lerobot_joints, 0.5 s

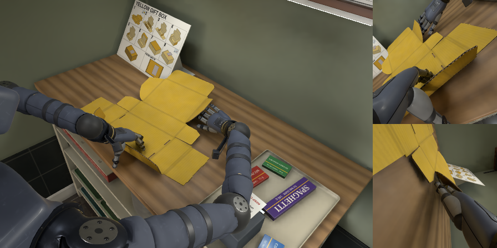R joints 64 33 -62 55 104 -36 -88, 763 -207 879, 62 3 -79, 24 94 23, 28, tips 56 104 74, 26 144 97, 4 150 106, -17 143 99, -40 123 85. L joints 79 29 -92 120 42 -79 77, 473 14 896, 1 0 -100, -95 30 -1, 96, tips 15 13 123, 21 -105 124, 3 -108 125, -12 -107 122, -28 -104 102. Torso joints 656. Base. Camera -72 -450 1653, 69 31 -66, 44 -90 3
{"right_j1.pos": 63.6, "right_j2.pos": 33.2, "right_j3.pos": -61.9, "right_j4.pos": 55.4, "right_j5.pos": 104.1, "right_j6.pos": -36.4, "right_j7.pos": -87.6, "right_grip.pos": 29, "right_thumb_x.pos": 56.0, "right_thumb_y.pos": 104.2, "right_thumb_z.pos": 73.8, "right_index_x.pos": 26.2, "right_index_y.pos": 144.0, "right_index_z.pos": 96.6, "right_middle_x.pos": 4.3, "right_middle_y.pos": 150.3, "right_middle_z.pos": 106.1, "right_ring_x.pos": -17.5, "right_ring_y.pos": 142.7, "right_ring_z.pos": 99.3, "right_little_x.pos": -40.0, "right_little_y.pos": 123.0, "right_little_z.pos": 84.9, "left_j1.pos": 79.2, "left_j2.pos": 29.3, "left_j3.pos": -91.5, "left_j4.pos": 119.7, "left_j5.pos": 42.3, "left_j6.pos": -79.1, "left_j7.pos": 77.1, "left_grip.pos": 100, "left_thumb_x.pos": 14.9, "left_thumb_y.pos": 12.6, "left_thumb_z.pos": 122.8, "left_index_x.pos": 21.3, "left_index_y.pos": -105.4, "left_index_z.pos": 124.0, "left_middle_x.pos": 3.0, "left_middle_y.pos": -107.9, "left_middle_z.pos": 124.6, "left_ring_x.pos": -12.5, "left_ring_y.pos": -107.2, "left_ring_z.pos": 121.9, "left_little_x.pos": -28.1, "left_little_y.pos": -104.5, "left_little_z.pos": 102.1, "t1.pos": 655.8, "forward.pos": 0.0, "left.pos": 0.0, "turn_left.pos": 0.0}

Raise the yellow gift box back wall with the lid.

{"right_j1.pos": 65.5, "right_j2.pos": 28.3, "right_j3.pos": -62.6, "right_j4.pos": 52.9, "right_j5.pos": 102.1, "right_j6.pos": -36.9, "right_j7.pos": -86.3, "right_grip.pos": 30, "right_thumb_x.pos": 56.5, "right_thumb_y.pos": 103.8, "right_thumb_z.pos": 73.3, "right_index_x.pos": 26.7, "right_index_y.pos": 143.4, "right_index_z.pos": 97.2, "right_middle_x.pos": 4.2, "right_middle_y.pos": 154.4, "right_middle_z.pos": 99.0, "right_ring_x.pos": -17.8, "right_ring_y.pos": 146.6, "right_ring_z.pos": 95.0, "right_little_x.pos": -40.2, "right_little_y.pos": 122.5, "right_little_z.pos": 84.7, "left_j1.pos": 78.7, "left_j2.pos": 29.0, "left_j3.pos": -91.8, "left_j4.pos": 117.8, "left_j5.pos": 45.2, "left_j6.pos": -78.0, "left_j7.pos": 75.3, "left_grip.pos": 100, "left_thumb_x.pos": 15.0, "left_thumb_y.pos": 12.7, "left_thumb_z.pos": 122.8, "left_index_x.pos": 21.2, "left_index_y.pos": -105.6, "left_index_z.pos": 124.0, "left_middle_x.pos": 5.9, "left_middle_y.pos": -99.0, "left_middle_z.pos": 127.5, "left_ring_x.pos": -12.4, "left_ring_y.pos": -107.3, "left_ring_z.pos": 122.0, "left_little_x.pos": -27.7, "left_little_y.pos": -104.1, "left_little_z.pos": 102.9, "t1.pos": 655.1, "forward.pos": 0.0, "left.pos": 0.0, "turn_left.pos": 0.0}
